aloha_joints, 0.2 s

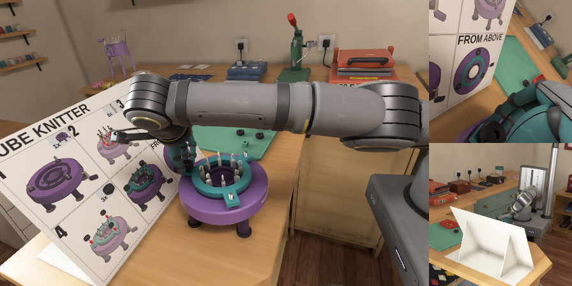R joints -33 64 -59 35 13 95 89, 600 48 120, 0 -1 -100, 2 -100 1, 22, tips 15 21 104, 19 55 106, 4 56 106. Torso joints 539. Base. Camera 419 448 425, 23 -82 -52, -97 -20 -11
[-0.582, 1.123, -1.036, 0.612, 0.235, 1.666, 1.550, 0.28, 0.015, 0.021, 0.104, 0.019, 0.055, 0.106, 0.004, 0.056, 0.106, 0.539, 0.000, 0.000, 0.000]

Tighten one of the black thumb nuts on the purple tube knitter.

[-0.587, 1.119, -1.035, 0.622, 0.234, 1.660, 1.544, 0.34, 0.014, 0.017, 0.104, 0.019, 0.058, 0.106, 0.004, 0.059, 0.106, 0.539, 0.000, 0.000, 0.000]
